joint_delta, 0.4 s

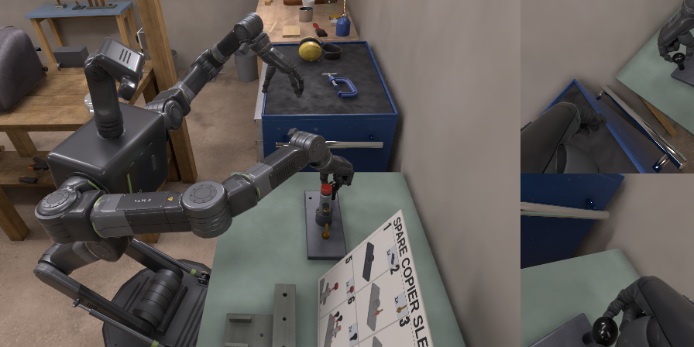R joints 104 -10 -90 51 -99 56 -159, 610 199 888, 0 2 -100, 72 69 1, 16, tips 13 26 124, 15 69 125, 6 45 69, -10 42 62, -22 40 57. L joints 27 93 25 114 94 -93 25, 393 430 1058, 0 0 -100, -100 0 0, 96, tips 15 12 123, 21 -106 124, 4 -106 125, -13 -107 122, -28 -104 102. Torso joints 175. Base. Camera 681 -625 1617, -26 72 -64, 95 30 -6

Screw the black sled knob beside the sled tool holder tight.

R501499500497500502501502t487500500i514500500m500500499r500500499l500500500 L499500499499500501499500 B500500500
